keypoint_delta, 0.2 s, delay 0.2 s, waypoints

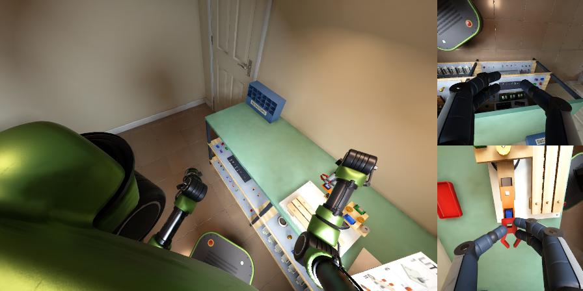R 543 660 293, 0 100 -3, -86 -2 -51, 11, tips 0 -14 142, 12 14 145, -12 15 145. L -109 734 321, 7 97 25, -47 -19 86, 32, tips 0 26 145, 12 -24 146, -12 -24 146. Base. Camera 1655, 0 79 61, 100 0 0

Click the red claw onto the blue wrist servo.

R500501500491500494510500505t500530482i500475487m500474487 L500500500500500500500500500t500500500i500500500m500501500 B500500500
